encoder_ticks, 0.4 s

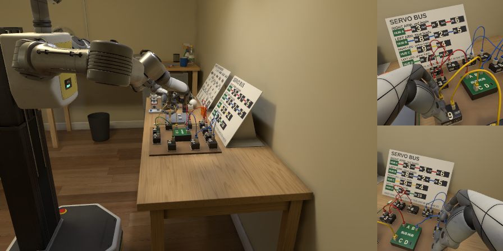R joints 77 63 -85 134 38 -62 118, 582 -76 974, 2 41 -91, 100 -9 -2, 12, tips 16 30 122, 18 71 123, 6 46 79, -11 43 71. L joints 53 71 -83 131 19 -49 111, 557 174 851, 0 -41 -91, -100 -6 2, 0, tips 18 -40 122, 19 -63 123, 7 -49 67, -11 -46 60. Torso joints 679. Base. Camera 488 -1171 1285, 12 93 -35, 99 -12 1
2926,2763,1079,3576,2476,1343,3389,12,16,30,122,18,71,123,6,46,79,-11,43,71,2653,2855,1102,3536,2268,1493,3308,0,18,-40,122,19,-63,123,7,-49,67,-11,-46,60,679,0,0,2048

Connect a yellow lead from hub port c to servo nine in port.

2928,2769,1080,3577,2483,1346,3383,12,17,30,122,18,71,124,6,47,79,-11,43,70,2616,2833,1104,3508,2229,1502,3311,0,19,-66,108,24,-39,109,7,-49,68,-11,-46,60,679,0,0,2048
